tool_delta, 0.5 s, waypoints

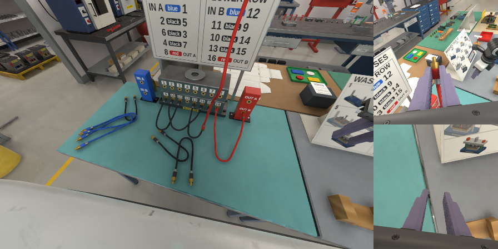R 503 335 211, 17 96 23, 80 0 -59, 30. L 142 -50 329, 87 41 29, 32 0 -95, 15. Base. Head 10 52. Camera 1364, 0 79 62, 100 0 0

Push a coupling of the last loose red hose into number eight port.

R500500500 L532540576500501500485 E500500
